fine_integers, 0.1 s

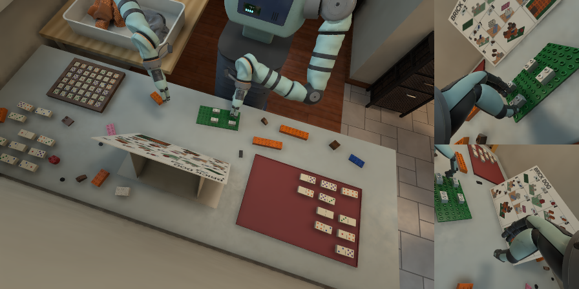R 465 -252 884, 0 0 -100, 77 64 0, 29, tips 13 19 104, 18 60 105, 4 60 105. L 369 20 784, 3 2 -100, -98 -19 -4, 28, tips 13 -19 104, 18 -59 105, 4 -60 105. Base. Camera 888 76 1597, -38 -8 -92, -35 94 6
46539,-25202,88356,-13327,-28427,-20,2850,1275,1866,10427,1768,5968,10541,359,5986,10507,36854,2043,78448,-23951,19815,-246,2811,1251,-1876,10429,1780,-5931,10520,361,-5963,10495,0,0,0

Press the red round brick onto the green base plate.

46533,-25226,88343,-13329,-28431,-16,2885,1290,1787,10422,1757,6035,10536,350,6032,10511,36774,3005,81736,-23943,20166,-134,2839,1263,-1854,10431,1778,-5880,10520,365,-5913,10490,-3,-11,1
